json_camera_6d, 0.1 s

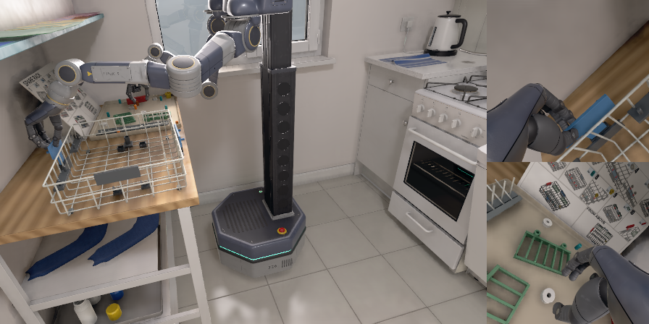R -500 -308 1447, 6 87 50, -97 17 -18, 43, tips 15 18 124, 23 75 126, 6 76 125, -10 40 66, -21 39 59. L -577 -57 896, 0 90 43, 99 -6 12, 1, tips 15 -37 124, 21 -54 126, 5 -52 124, -12 -49 121, -28 -49 110. Base. Camera 1328, -6 -86 -50
{"right": {"position": [-0.500, -0.308, 1.447], "rotation": [0.245, 0.469, -0.848, -0.968, 0.173, -0.184], "gripper": 0.043, "thumb": [0.015, 0.018, 0.124], "index": [0.023, 0.075, 0.126], "middle": [0.006, 0.076, 0.125], "ring": [-0.010, 0.040, 0.066], "little": [-0.021, 0.039, 0.059]}, "left": {"position": [-0.577, -0.057, 0.896], "rotation": [-0.136, -0.430, 0.893, 0.991, -0.057, 0.123], "gripper": 0.001, "thumb": [0.015, -0.037, 0.124], "index": [0.021, -0.054, 0.126], "middle": [0.005, -0.052, 0.124], "ring": [-0.012, -0.049, 0.121], "little": [-0.028, -0.049, 0.110]}, "base": [0.000, 0.000, 0.000]}

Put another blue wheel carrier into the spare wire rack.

{"right": {"position": [-0.500, -0.308, 1.447], "rotation": [0.247, 0.471, -0.847, -0.967, 0.174, -0.186], "gripper": 0.042, "thumb": [0.015, 0.018, 0.124], "index": [0.023, 0.076, 0.126], "middle": [0.006, 0.076, 0.125], "ring": [-0.010, 0.040, 0.066], "little": [-0.021, 0.039, 0.059]}, "left": {"position": [-0.577, -0.054, 0.898], "rotation": [-0.135, -0.430, 0.893, 0.991, -0.057, 0.122], "gripper": 0.000, "thumb": [0.015, -0.050, 0.119], "index": [0.020, -0.045, 0.123], "middle": [0.004, -0.051, 0.124], "ring": [-0.012, -0.048, 0.120], "little": [-0.028, -0.049, 0.110]}, "base": [0.000, 0.000, 0.000]}
